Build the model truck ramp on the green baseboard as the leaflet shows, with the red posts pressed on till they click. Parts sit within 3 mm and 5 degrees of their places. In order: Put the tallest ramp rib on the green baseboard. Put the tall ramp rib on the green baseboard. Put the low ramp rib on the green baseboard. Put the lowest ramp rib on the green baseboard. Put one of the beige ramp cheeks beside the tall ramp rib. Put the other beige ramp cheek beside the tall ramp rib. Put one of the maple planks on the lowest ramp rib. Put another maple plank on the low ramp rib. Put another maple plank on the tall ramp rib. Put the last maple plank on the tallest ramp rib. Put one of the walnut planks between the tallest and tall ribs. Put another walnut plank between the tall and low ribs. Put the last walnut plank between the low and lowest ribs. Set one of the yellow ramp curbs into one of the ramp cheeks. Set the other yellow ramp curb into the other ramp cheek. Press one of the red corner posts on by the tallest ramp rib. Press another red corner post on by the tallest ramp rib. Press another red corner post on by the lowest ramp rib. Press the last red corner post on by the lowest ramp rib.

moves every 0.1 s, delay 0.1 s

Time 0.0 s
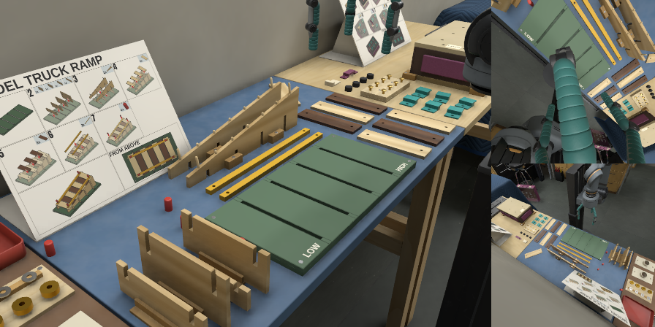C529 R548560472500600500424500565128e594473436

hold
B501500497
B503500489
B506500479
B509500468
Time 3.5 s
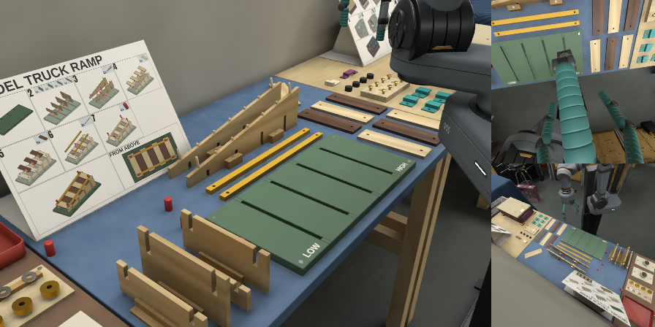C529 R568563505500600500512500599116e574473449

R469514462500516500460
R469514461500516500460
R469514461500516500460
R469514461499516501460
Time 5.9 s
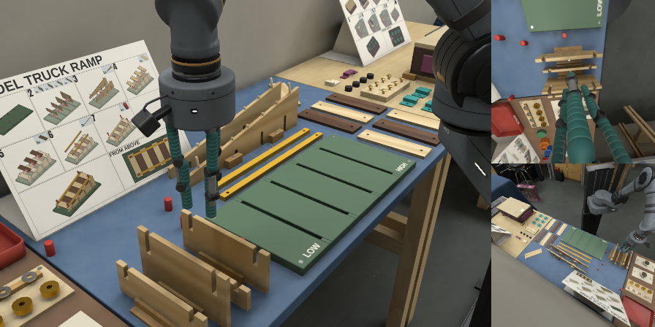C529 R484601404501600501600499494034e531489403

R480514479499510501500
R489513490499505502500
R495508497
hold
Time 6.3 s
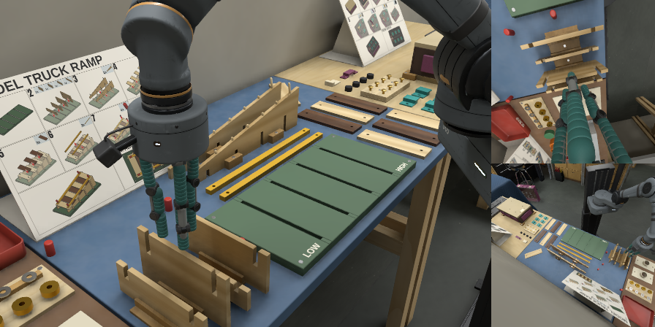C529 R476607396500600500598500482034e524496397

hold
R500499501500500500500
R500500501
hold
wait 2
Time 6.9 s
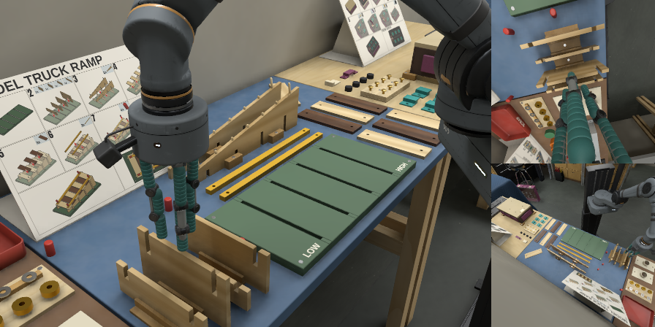C529 R476607396500600500598500482034e524496397

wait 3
R499510499
R498521499
R498527499
R498528499499500500500
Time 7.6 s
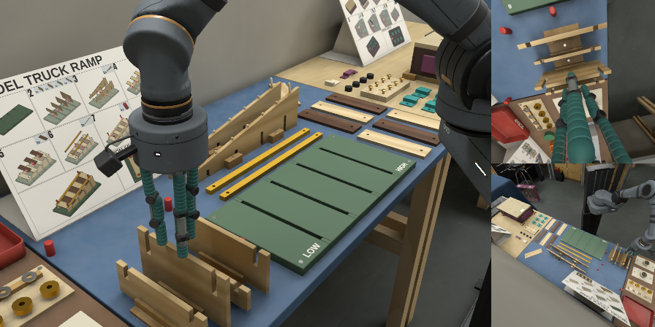C529 R476611396500600500598500482034e522499397

R499527500
R500526501
R500522500
R500517499
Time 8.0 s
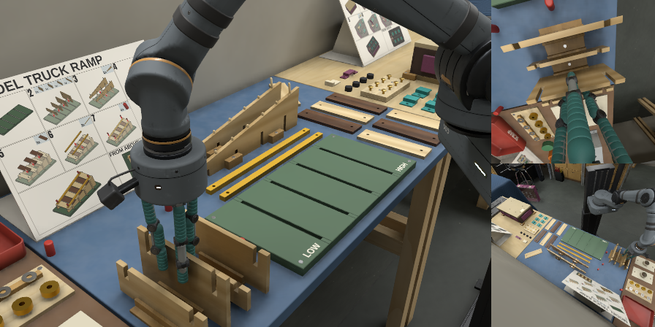C529 R476625396501600499598499482034e516508397

R500509500
hold
hold
hold
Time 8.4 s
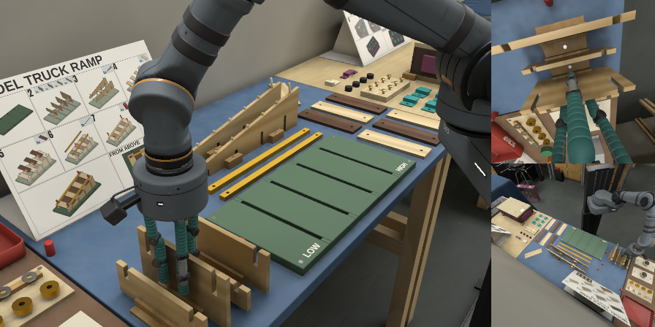C529 R476628396500600500598500482034e515509397

R500500500500500500466
hold
hold
hold
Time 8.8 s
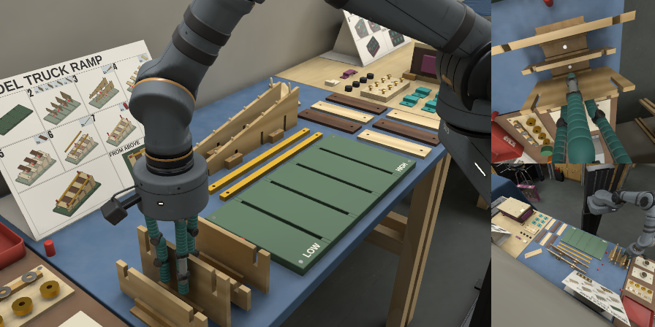C529 R476628396500600499598500482022e515509397

hold
hold
hold
hold
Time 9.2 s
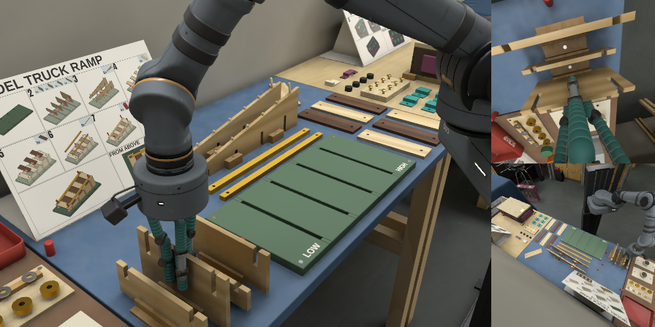C529 R476628396500600500598500482016e515509397

R500498499
R500487499
R500476499
R499475500500500500500
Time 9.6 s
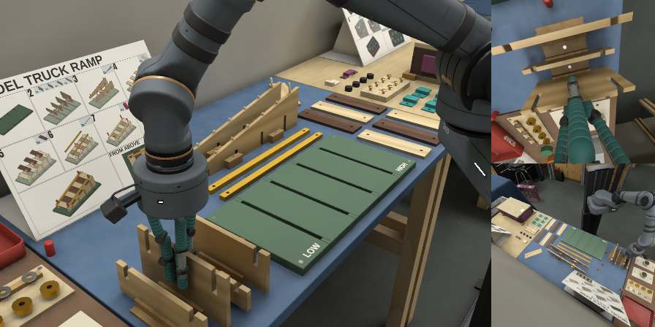C529 R476625396500600500598500482015e517506397

R500482500
R500491500
hold
hold
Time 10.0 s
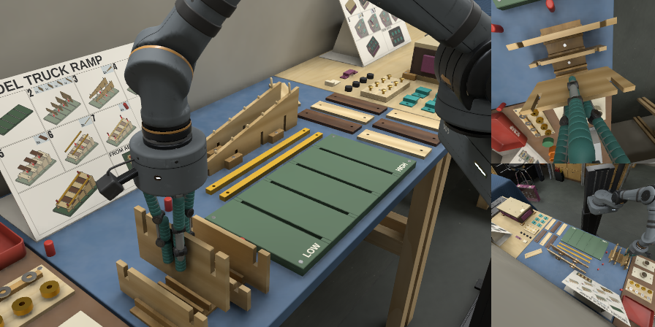C529 R476618395500600500598500482015e519503397

R501481502
R505463506
R515461517
R524472529
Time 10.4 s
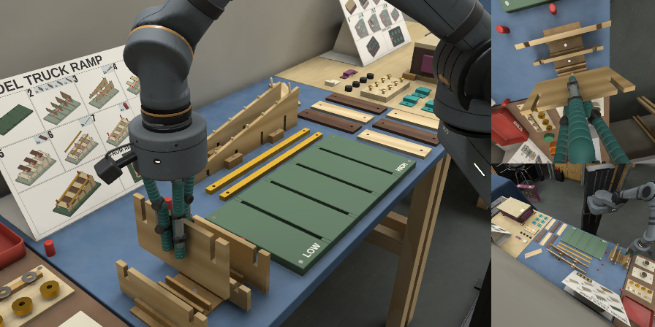C529 R477608397500600500598500482015e525495399

R530488537
R533500540
R533506541
R534507541
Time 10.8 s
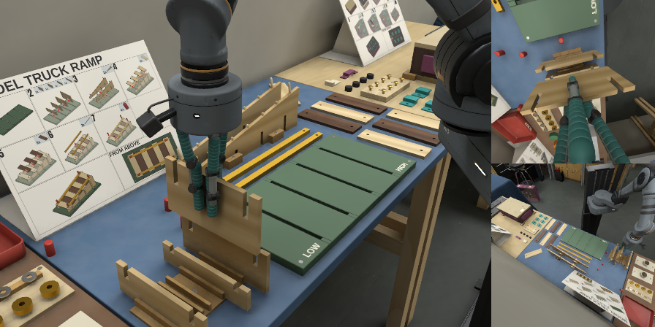C529 R489604411500600499598500482015e532488406

R534507541
R534507541
R534507541500500498500e510498524
R533507541
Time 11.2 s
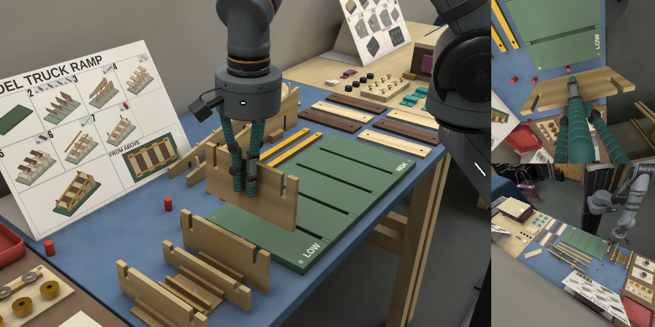C529 R504607429500600499598500482015e538485416

R533507540
R533507541
R534507541
R534507541
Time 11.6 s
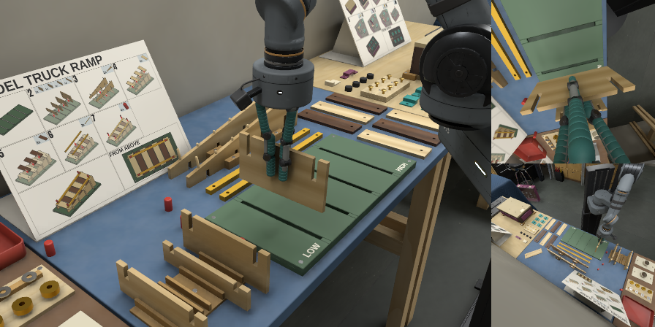C529 R519610447500600499598499482015e542484429

R533507541
R533507541
R533507542
R534507542
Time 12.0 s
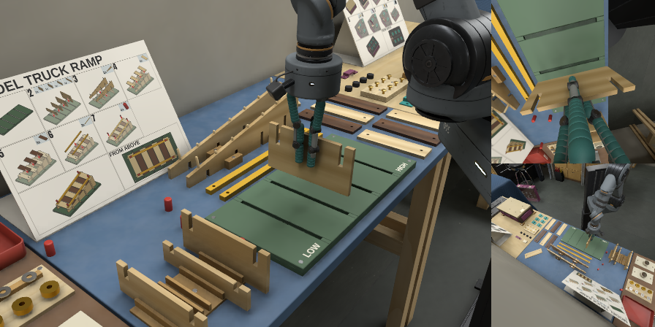C529 R536614467501600499598499482015e549486448

R534507542500500498500
R533506541
R533507541
R533507541
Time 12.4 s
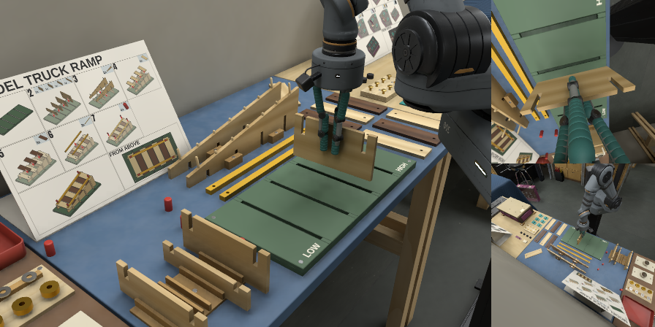C529 R549616483502600498598498482015e555488461

R532506540
R529506536
R520509525
R511512514
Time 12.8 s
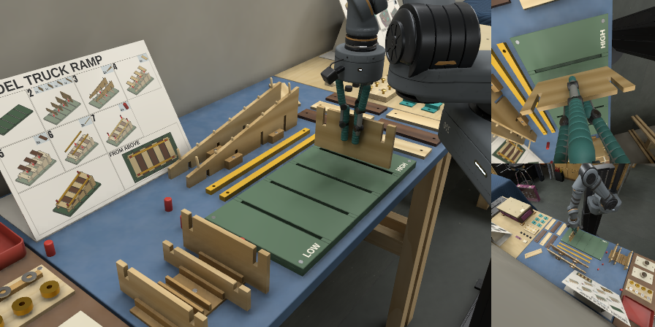C529 R563620499502600498598498482015e564492475

R504508505
hold
hold
hold
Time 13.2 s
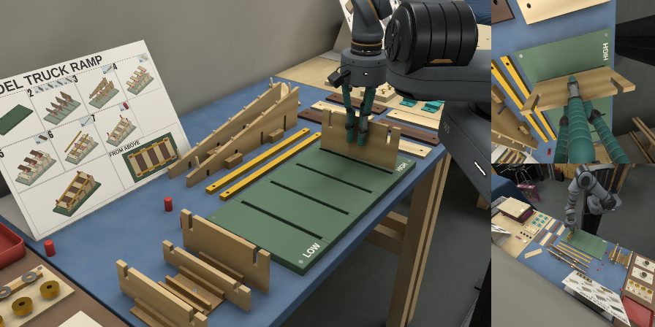C529 R567623503502600498598498482015e566494480

hold
hold
hold
R499502501
R498503501
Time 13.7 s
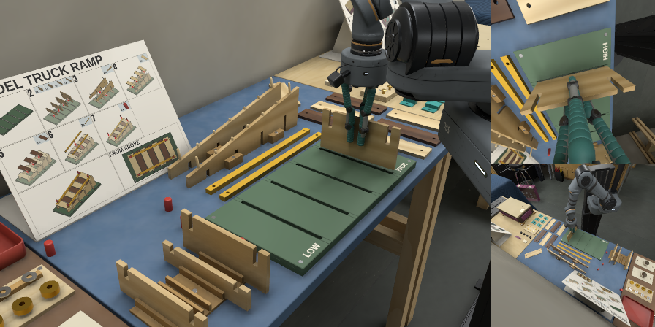C529 R566623503502600498598498482015e566494480

R498503501
R499502500
R500503500
R500503500
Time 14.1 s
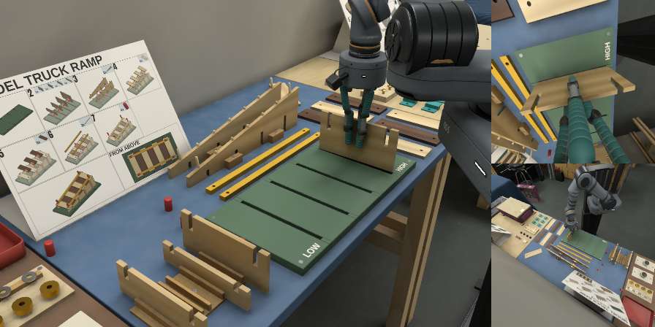C529 R566625503502600498598497482015e565495480

R499502501
R498501501
R499502500500500501500
R500503500502500502500
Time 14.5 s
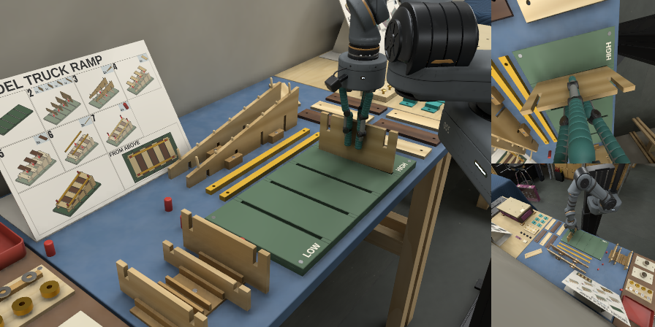C529 R566626503502600498598498482015e565496481

R501505500
R500504500
R500503500
hold
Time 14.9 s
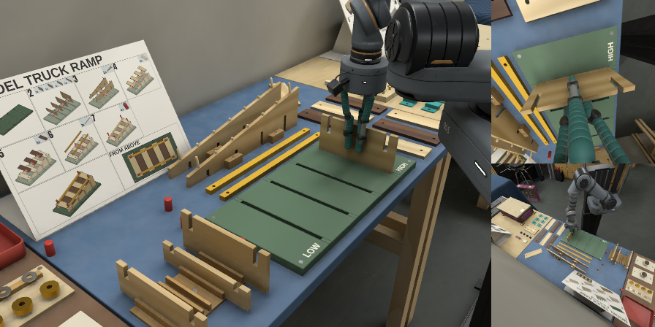C529 R566627503501600500598499482015e566497482

hold
R500501500500500500519
hold
hold
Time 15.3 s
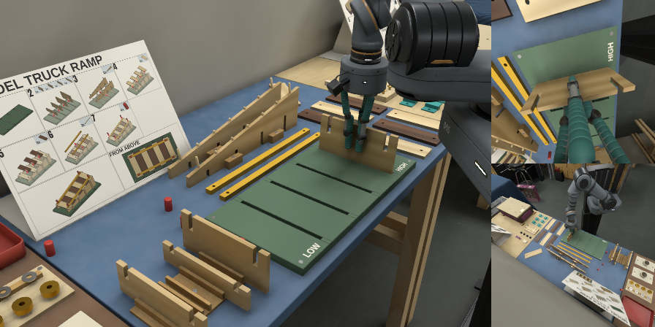C529 R566627503501600500598499482017e566497482

hold
hold
hold
R500491500
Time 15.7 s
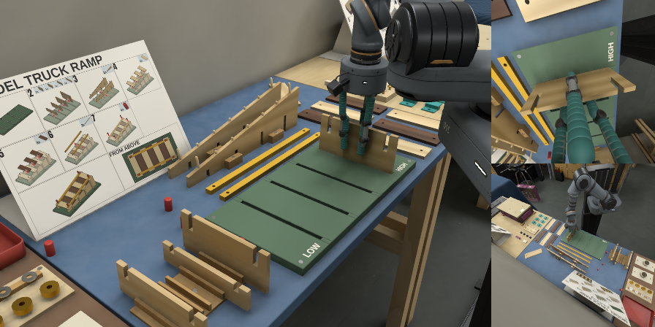C529 R566628503501600500598499482034e566498482

R500475500
R499460499
R498453497
R491458488
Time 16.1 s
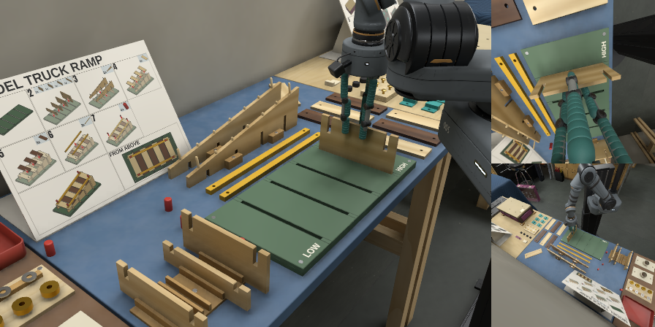C529 R565612503501600500598499482034e566487471

R480471474
R471485464499500500500
R468496460
R467502459
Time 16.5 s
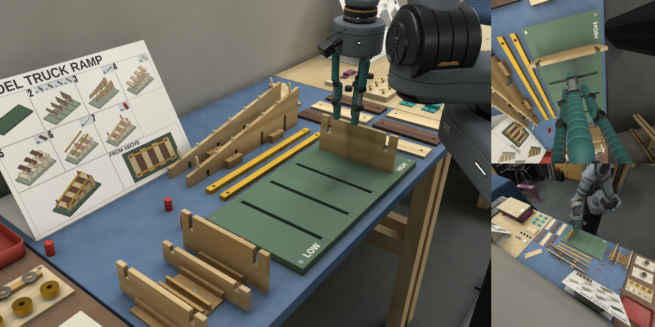C529 R554604489501600500598499482034e561481456

R467503459
R468503460
R468503459e486503470
R467503459e487503468
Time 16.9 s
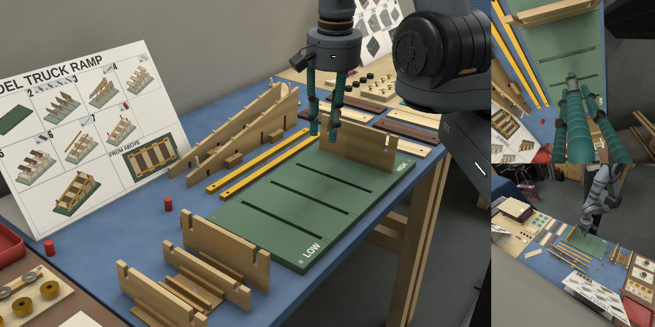C529 R541605474501600500598499482034e555480446

R467503459500500501500
R467503460
R467503461
R467503460
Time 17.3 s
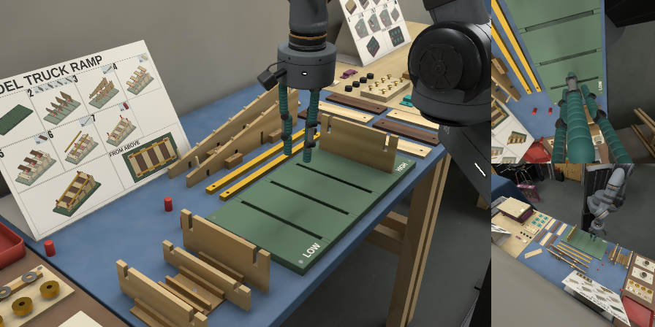C529 R524606454501600501598499482034e547482431

R468503459
R467503459
R467503460
R466503460
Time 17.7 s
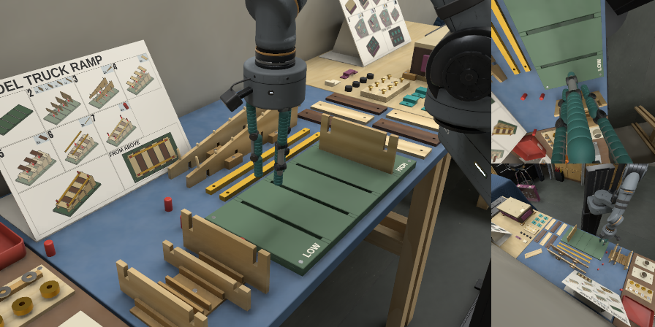C529 R510608436501600501598499482034e540485420

R466503460
R468503461
R469503462
R476505470
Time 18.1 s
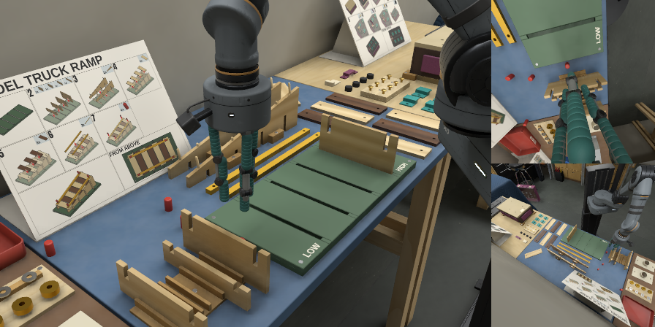C529 R497609421501600501598499482034e534488412

R485510483
R492510493499500502500
hold
hold
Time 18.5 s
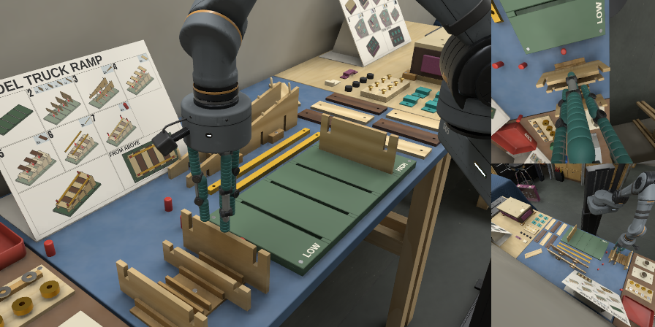C529 R491613414500600500598500482034e529493407

hold
R500500500
hold
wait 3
R500509500500500499500
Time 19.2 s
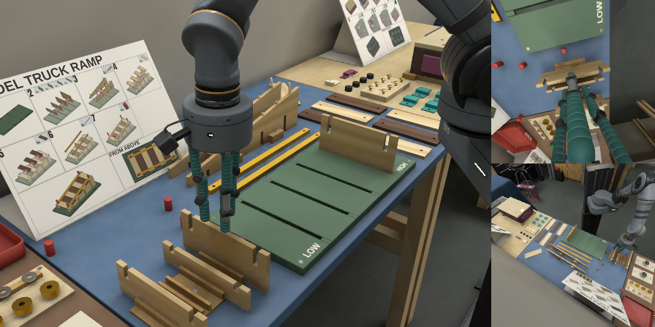C529 R491613414500600500598500482034e529493407

R500518500
R499523500
R499523500
R500523500
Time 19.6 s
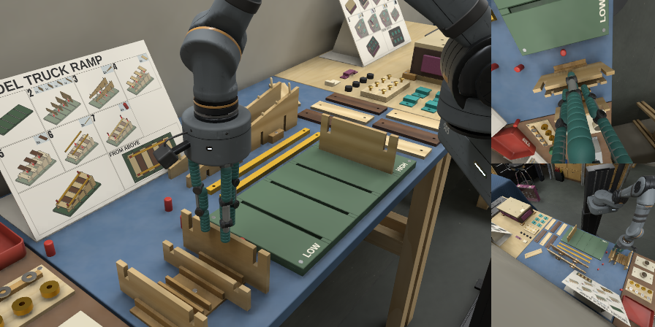C529 R491621414501600500598499482034e524498408

R500523500
R500519500
R500513500
R500506500
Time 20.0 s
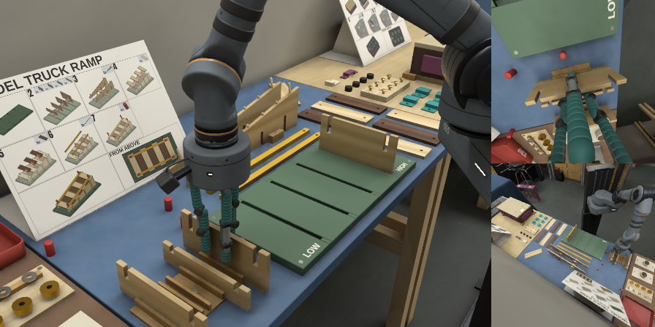C529 R491630414501600500598499482034e520504408

R500502500
hold
hold
R500500500500500500466
hold
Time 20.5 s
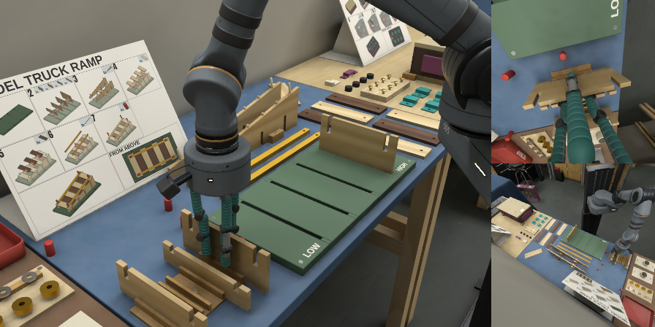C529 R491631414501600500598499482034e519504408

hold
hold
hold
hold
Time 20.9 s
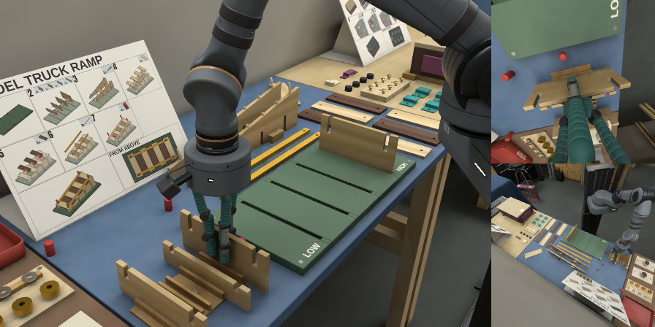C529 R491631414501600500598499482016e519504408

hold
hold
R499497499
R499487499
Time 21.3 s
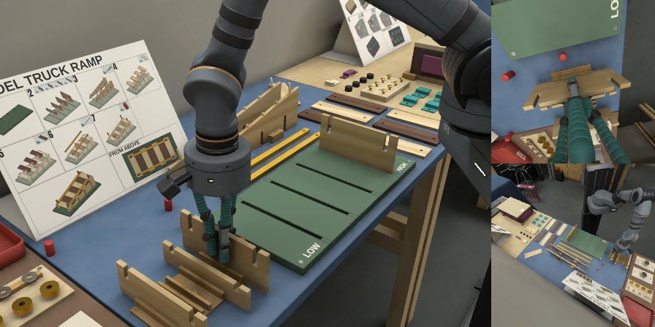C529 R491631414501600500598499482015e519505408

R500476499
R500476499
R501482500
R501491501
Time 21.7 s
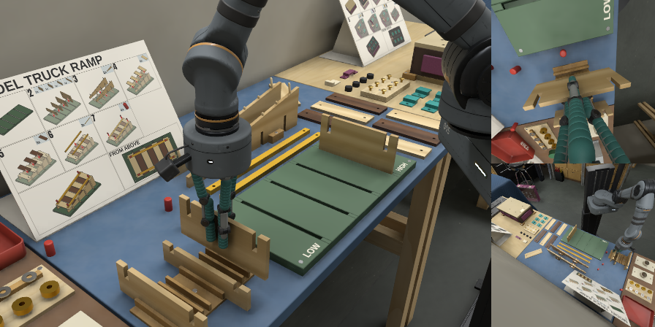C529 R491621414500600500598500482015e524498408

hold
hold
hold
R511500513
R522501527
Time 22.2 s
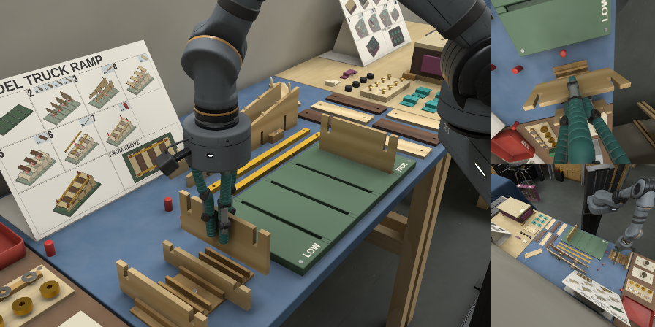C529 R491621414501600500598499482015e524497408

R529501537499500500500
R533501540
R533501541
R534501541500500498500
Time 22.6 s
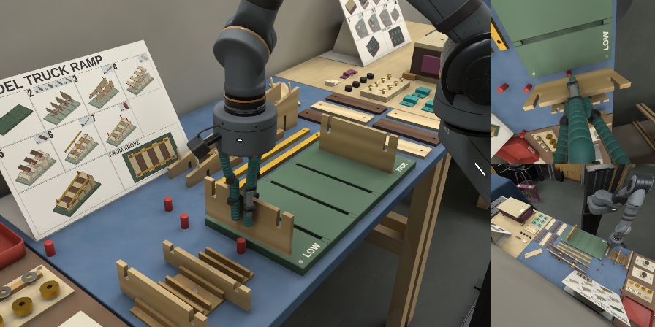C529 R505621430500600499598500482015e530493422

R534501541
R533502541
R533502541
R533501541e518501532
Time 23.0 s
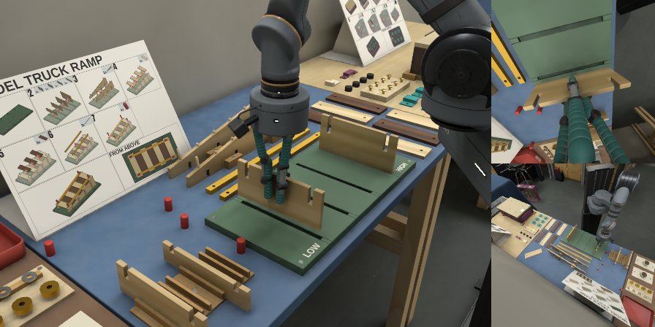C529 R518622446501600498598499482015e535492434

R533501541500500499500
R534501540
R533501541
R533501541500500498500
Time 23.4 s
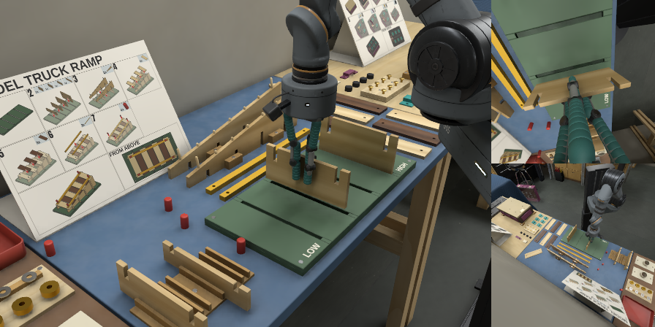C529 R533622464501600498598499482015e543492449

R531501539
R528502535
R520507525
R511510513
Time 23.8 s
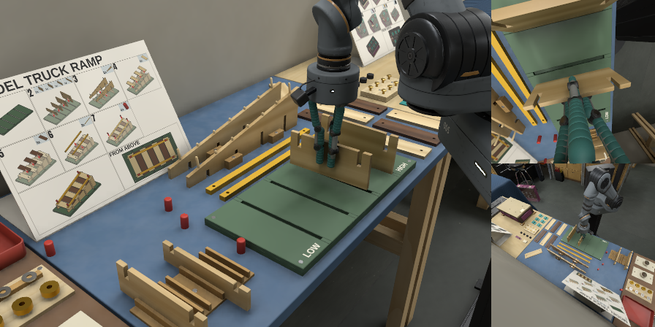C529 R547623481502600497598497483015e552493463

R504507505
hold
hold
hold
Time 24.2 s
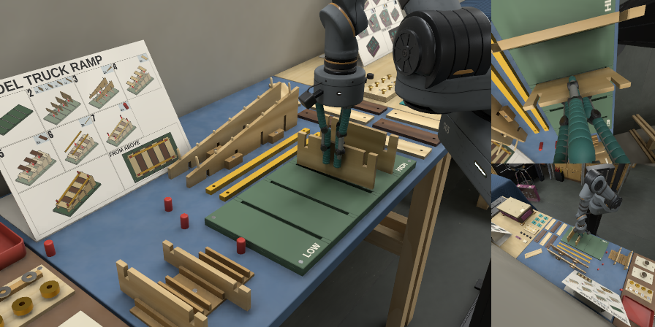C529 R550626484503600498598497482015e553496467

hold
hold
R499501499
R499502499
R499503500
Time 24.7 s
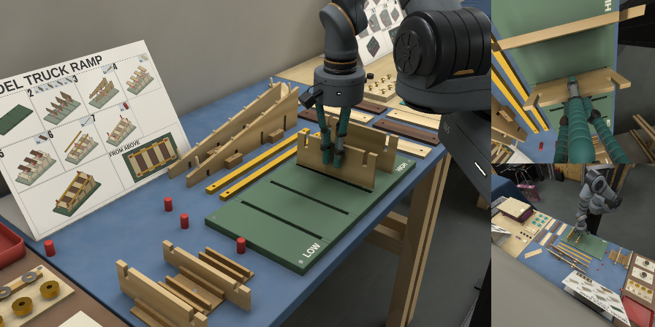C529 R550626484503600498598497482015e553496467

R499504500
R499503501
R499501501500500500500
R499502500501500501500
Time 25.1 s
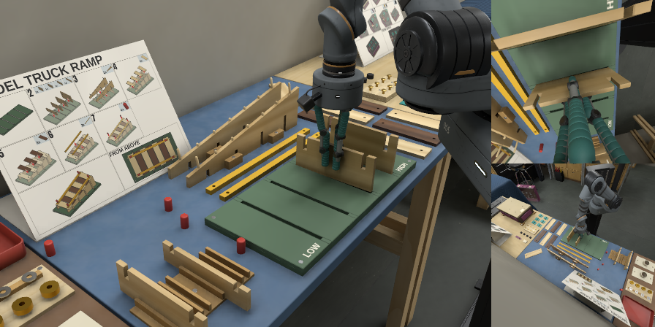C529 R549628484503600498598497482015e553497468

R500503500502500502500
R500504500501500502500
R500505500
hold
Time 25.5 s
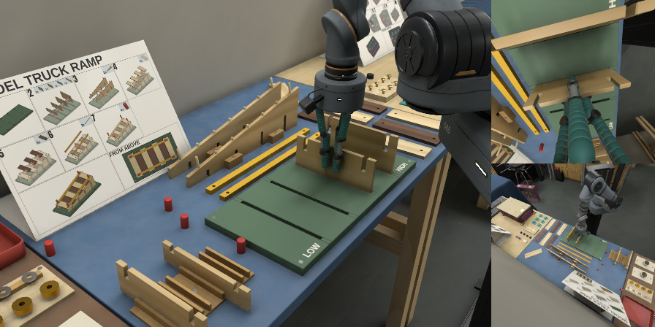C529 R550629484501600500598499482015e553497468

hold
hold
R500501500500500500519
hold
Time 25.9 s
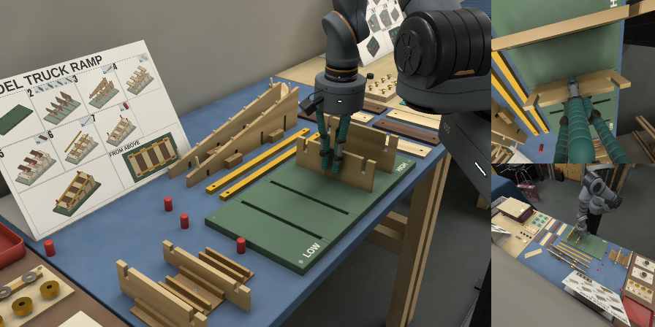C529 R550630484501600500598499482015e553498469

hold
hold
hold
hold
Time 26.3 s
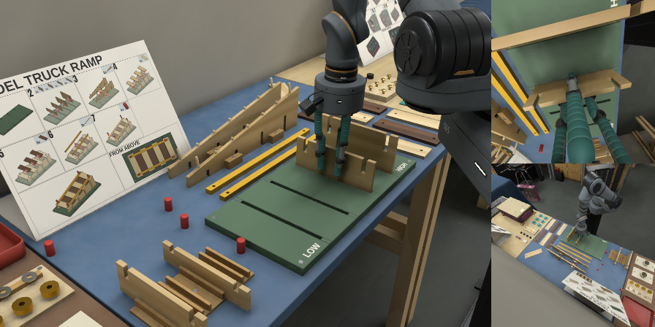C529 R550630484501600500598499482034e553498469

R500491500
R500475499
R498463496
R494458492
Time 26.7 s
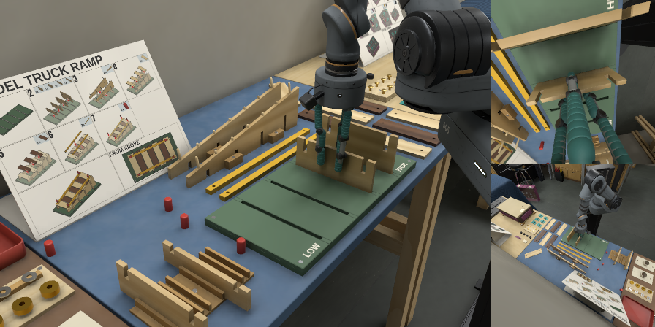C529 R550625484501600500598499482034e554494466

R486466483
R476482471
R470494462
R468500459
